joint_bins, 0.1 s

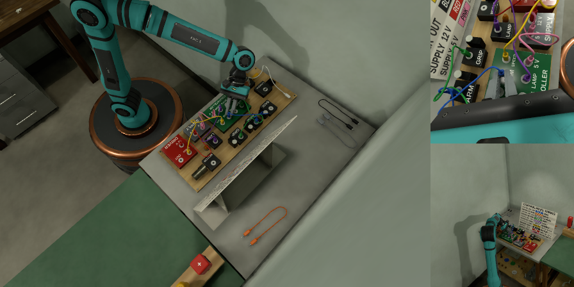R joints -49 6 111 -39 78 -61, 548 348 49, 35 -53 -77, -83 -55 0, 11. Camera 1059 23 1019, -39 18 -90, 55 84 -7

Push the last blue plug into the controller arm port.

128 128 128 128 128 128 0
